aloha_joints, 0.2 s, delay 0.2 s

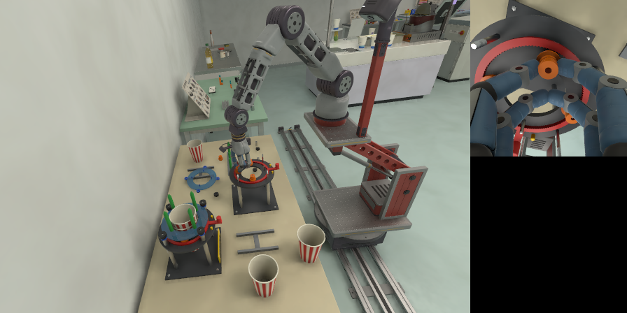R joints -27 41 105 0 33 95, 726 251 190, 1 0 -100, 38 -93 0, 14, tips 18 -15 146, 18 15 146, -18 5 142, -18 -6 142. Torso joints 501. Base. Camera 739 1102 830, 1 -83 -56, -99 6 -11
[-0.470, 0.724, 1.832, -0.003, 0.577, 1.658, 0.11, 0.018, -0.015, 0.146, 0.018, 0.015, 0.146, -0.018, 0.005, 0.142, -0.018, -0.006, 0.142, 0.501, 0.000, 0.000, 0.000]

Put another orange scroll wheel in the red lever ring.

[-0.470, 0.737, 1.833, -0.003, 0.562, 1.658, 0.00, 0.018, -0.001, 0.139, 0.018, -0.005, 0.136, -0.018, -0.005, 0.137, -0.018, 0.005, 0.136, 0.501, 0.000, 0.000, 0.000]
